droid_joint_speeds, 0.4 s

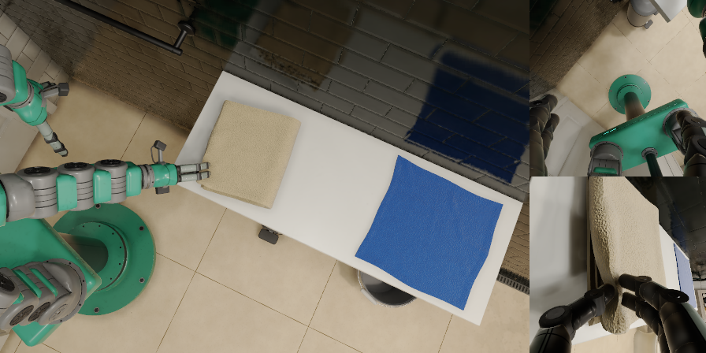R joints -2 -1 -12 35 74 -3 -14, 590 -321 1067, 71 -40 -58, 28 -60 75, 3, tips 0 -11 146, 12 9 147, -12 9 147. L joints -33 5 -1 12 1 39 94, 433 -51 1248, 0 0 -100, -50 -86 0, 126, tips 0 75 145, 12 -74 147, -12 -74 147. Camera 525 -603 2175, 14 14 -98, 69 -72 0

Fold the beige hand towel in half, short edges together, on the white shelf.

[-0.01, 0.00, 0.01, 0.00, 0.00, -0.01, 0.00, 0.67, 0.000, -0.136, 0.050, 0.000, 0.125, 0.041, 0.000, 0.125, 0.040, 0.00, 0.00, 0.00, 0.00, 0.00, 0.00, 0.00, 0.00, 0.000, 0.000, 0.000, 0.000, 0.000, 0.000, 0.000, 0.000, 0.000]
